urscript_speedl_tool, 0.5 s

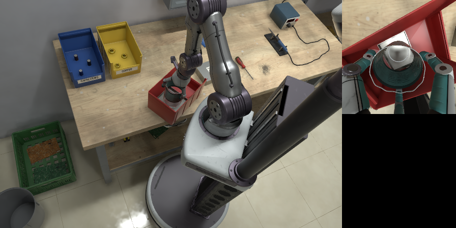R 145 935 683, -8 98 17, 99 10 -6, 88, tips 0 -55 124, 42 24 123, -42 24 123. Camera 1052, 11 86 50, 99 -13 0

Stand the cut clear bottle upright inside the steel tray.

speedl(in_tool([0.021, -0.014, -0.157, 0.00, 0.00, 0.00]), a=5)
rq_move(22)
set_thumb([0.000, 0.000, 0.001])
set_index([0.008, 0.005, 0.001])
set_middle([-0.008, 0.005, 0.001])
